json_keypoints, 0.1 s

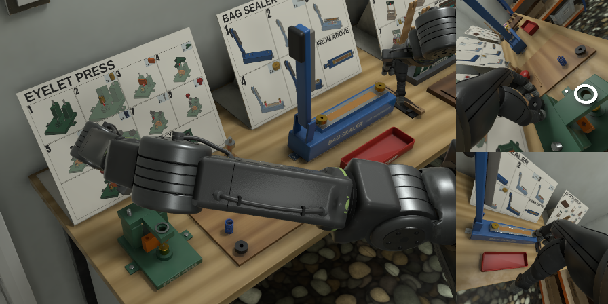R 466 89 279, 0 0 -100, 100 0 0, 81, tips 13 -10 103, 18 89 104, 3 89 105, -11 90 102, -24 88 86. L 343 569 110, 0 0 -100, -57 82 0, 23, tips 14 -19 105, 21 -54 106, 5 -56 105, -8 -36 47, -18 -35 43. Base. Camera -425 475 939, 73 -5 -68, -5 -100 1
{"right": {"points": [465.9, 88.7, 398.9, 415.4, 88.7, 279.0, 516.0, 88.5, 278.8], "thumb": [12.5, -10.3, 103.3], "index": [17.8, 89.0, 104.3], "middle": [3.3, 89.5, 105.3], "ring": [-10.6, 89.9, 102.2], "little": [-23.7, 87.8, 85.8]}, "left": {"points": [343.5, 569.6, 230.1, 331.0, 587.3, 110.1, 355.8, 551.6, 110.1], "thumb": [14.2, -19.2, 104.8], "index": [20.6, -54.1, 105.5], "middle": [4.9, -56.5, 105.3], "ring": [-8.1, -35.9, 47.0], "little": [-18.1, -34.7, 42.7]}, "base": [0.0, 0.0, 0.000]}

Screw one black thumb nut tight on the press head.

{"right": {"points": [466.0, 88.8, 398.8, 415.6, 88.8, 278.9, 516.2, 88.7, 278.8]}, "left": {"points": [343.9, 569.8, 230.3, 328.5, 591.9, 110.3, 359.4, 547.3, 110.3], "thumb": [13.2, -12.2, 104.8], "index": [20.6, -64.1, 105.5], "middle": [4.9, -64.5, 105.3], "ring": [-8.1, -35.9, 49.0], "little": [-18.1, -34.7, 44.7]}, "base": [0.1, 0.0, 0.000]}
